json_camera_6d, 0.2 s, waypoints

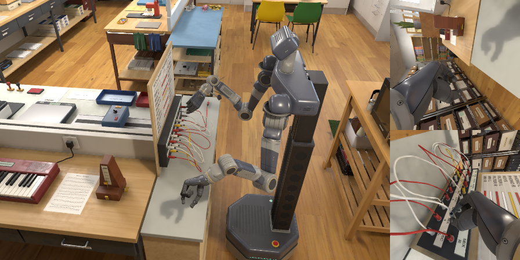R -41 -116 1875, -67 51 54, -18 60 -78, 2, tips 13 35 124, 16 59 125, 6 45 63, -10 43 56, -22 42 51. L -29 308 1294, -32 95 -6, 89 28 -37, 13, tips 15 -27 125, 15 -67 125, 6 -43 74, -10 -40 66, -22 -39 59. Base. Camera 1222, -1 -79 -61
{"right": {"position": [-0.041, -0.116, 1.875], "rotation": [0.721, 0.619, 0.312, -0.176, 0.598, -0.782], "gripper": 0.002, "thumb": [0.013, 0.035, 0.124], "index": [0.016, 0.059, 0.125], "middle": [0.006, 0.045, 0.063], "ring": [-0.010, 0.043, 0.056], "little": [-0.022, 0.042, 0.051]}, "left": {"position": [-0.029, 0.308, 1.294], "rotation": [0.328, 0.172, 0.929, 0.889, 0.277, -0.366], "gripper": 0.013, "thumb": [0.015, -0.027, 0.125], "index": [0.015, -0.067, 0.125], "middle": [0.006, -0.043, 0.074], "ring": [-0.010, -0.040, 0.066], "little": [-0.022, -0.039, 0.059]}, "base": [0.000, 0.000, 0.000]}

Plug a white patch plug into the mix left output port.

{"right": {"position": [-0.044, -0.116, 1.875], "rotation": [0.721, 0.619, 0.312, -0.176, 0.598, -0.782], "gripper": 0.000, "thumb": [0.014, 0.044, 0.122], "index": [0.018, 0.051, 0.124], "middle": [0.006, 0.045, 0.063], "ring": [-0.010, 0.043, 0.056], "little": [-0.021, 0.041, 0.051]}, "left": {"position": [-0.030, 0.308, 1.294], "rotation": [0.328, 0.172, 0.929, 0.889, 0.277, -0.365], "gripper": 0.013, "thumb": [0.016, -0.028, 0.125], "index": [0.015, -0.066, 0.125], "middle": [0.006, -0.043, 0.073], "ring": [-0.010, -0.040, 0.065], "little": [-0.022, -0.040, 0.059]}, "base": [0.000, 0.000, 0.000]}
